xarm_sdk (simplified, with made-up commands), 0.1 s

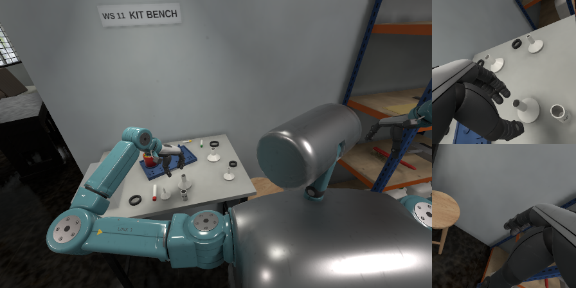R 415 -386 223, 0 0 -100, 100 0 0, 96, tips 15 -12 123, 21 106 124, 4 106 125. L 485 365 127, 1 0 -100, -76 65 0, 42, tips 15 -18 125, 21 -75 125, 4 -75 126. Base. Camera -119 222 616, 84 -3 -53, -7 -100 -4
right.set_servo_cartesian([414.6, -385.7, 223.1, -180.0, 0.0, 90.0])
right.set_gripper_position(850)
right.move_thumb(15.1, -11.9, 123.1)
right.move_index(21.2, 105.6, 124.2)
right.move_middle(4.0, 106.2, 125.3)
left.set_servo_cartesian([484.9, 364.8, 126.9, -179.9, 0.4, -130.6])
left.set_gripper_position(373)
left.move_thumb(15.1, -18.0, 124.7)
left.move_index(21.4, -75.3, 125.4)
left.move_middle(3.7, -75.0, 125.7)
base.move(0.0, 0.0, 0.0)

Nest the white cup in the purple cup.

left.set_servo_cartesian([459.6, 345.6, 124.9, -180.1, 0.0, -139.6])
left.set_gripper_position(375)
left.move_thumb(15.1, -17.5, 124.7)
left.move_index(21.3, -74.8, 125.3)
left.move_middle(3.7, -74.9, 125.8)
base.move(0.1, 0.1, 0.0)
